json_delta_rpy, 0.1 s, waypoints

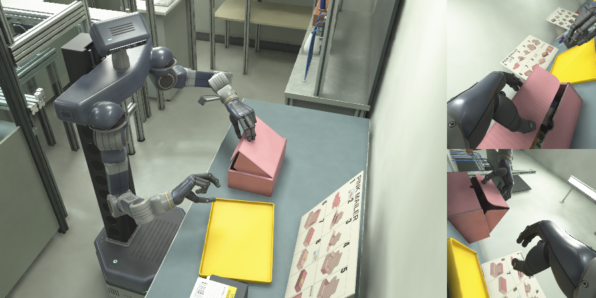R 465 -257 978, 91 27 -32, 6 67 74, 33, tips 15 22 124, 23 71 125, 6 71 125, -10 40 66, -21 39 60. L 493 19 1008, 42 -31 -86, -62 60 -51, 78, tips 16 1 124, 24 -92 125, 6 -92 125, -10 -40 66, -21 -39 60. Base. Camera 785 -1152 1954, -23 73 -64, 95 31 0

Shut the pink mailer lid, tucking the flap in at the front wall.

{"right": {"position": {"x": 13.8, "y": -73.0, "z": -0.2}, "rotation": {"roll": 2.9, "pitch": 1.9, "yaw": -3.4}, "grip": 0.34, "thumb": {"thumb_x": 0.1, "thumb_y": 0.5, "thumb_z": -0.2}, "index": {"index_x": 0.0, "index_y": 0.6, "index_z": -0.5}, "middle": {"middle_x": 0.0, "middle_y": 0.2, "middle_z": 0.1}, "ring": {"ring_x": -0.1, "ring_y": 0.1, "ring_z": -0.3}, "little": {"little_x": 0.3, "little_y": -0.1, "little_z": 0.1}}, "left": {"position": {"x": 2.3, "y": -3.1, "z": -23.2}, "rotation": {"roll": 0.0, "pitch": -5.6, "yaw": -8.0}, "grip": 0.66, "thumb": {"thumb_x": -1.0, "thumb_y": -5.1, "thumb_z": -0.1}, "index": {"index_x": 0.3, "index_y": 0.7, "index_z": 0.1}, "middle": {"middle_x": -0.1, "middle_y": -0.7, "middle_z": 0.3}, "ring": {"ring_x": -0.1, "ring_y": -0.2, "ring_z": 0.3}, "little": {"little_x": 0.3, "little_y": 0.0, "little_z": 0.1}}, "base": {"forward": 0.0, "left": -0.2, "turn_left": 0.0}}
